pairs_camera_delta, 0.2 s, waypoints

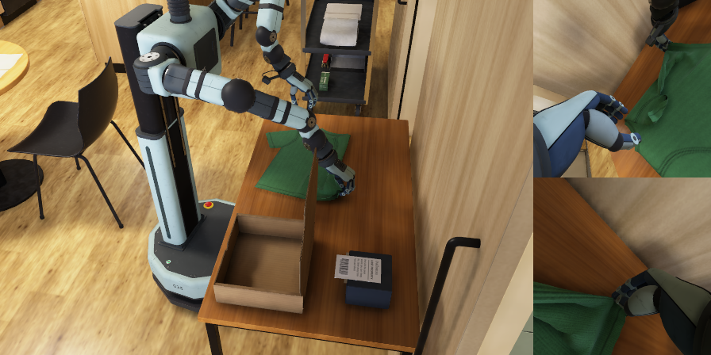R 241 36 1541, 3 76 65, 92 23 -32, 0, tips 13 43 100, 18 46 106, 4 46 105, -11 40 102. L 125 -248 1681, 11 77 62, -92 -17 36, 38, tips 13 -14 104, 18 -64 105, 3 -64 105, -10 -64 103. Base. Camera 1869, -4 -76 -65

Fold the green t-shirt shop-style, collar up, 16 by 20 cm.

R: position x=-7 y=-5 z=-6 rotation rx=-0.5 ry=-0.4 rz=-0.3 thumb thumb_x=+5 thumb_y=+23 thumb_z=-15 index index_x=-2 index_y=-22 index_z=-11 middle middle_x=+1 middle_y=-12 middle_z=-6 ring ring_x=+0 ring_y=+0 ring_z=+0 | L: position x=+0 y=+0 z=+0 grip=+1 thumb thumb_x=+0 thumb_y=+0 thumb_z=+0 index index_x=+0 index_y=+0 index_z=+0 middle middle_x=+0 middle_y=+0 middle_z=+0 ring ring_x=+0 ring_y=+0 ring_z=+0 | base forward=+0 left=+0 turn_left=+0.0
